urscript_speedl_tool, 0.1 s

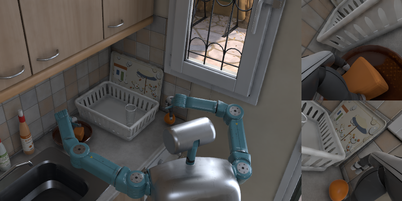R 158 1164 1557, -3 98 20, -18 -21 96, 94, tips 15 -7 124, 22 102 126, 4 101 125. L -392 1272 1462, 0 100 0, -5 0 -100, 41, tips 15 -18 125, 21 -74 126, 4 -74 126. Camera 2208, 2 57 82, 100 -4 0

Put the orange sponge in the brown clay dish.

speedl(in_tool([0.000, 0.000, 0.000, 0.00, 0.00, 0.00]), a=5) # right
rq_move(7) # right
set_thumb([0.000, 0.000, 0.000]) # right
set_index([0.000, 0.000, 0.000]) # right
set_middle([0.000, 0.000, 0.000]) # right
speedl(in_tool([0.000, 0.000, 0.000, 0.00, 0.00, 0.00]), a=5) # left
rq_move(135) # left
set_thumb([0.000, 0.060, 0.010]) # left
set_index([0.000, -0.064, 0.011]) # left
set_middle([0.000, -0.070, 0.010]) # left
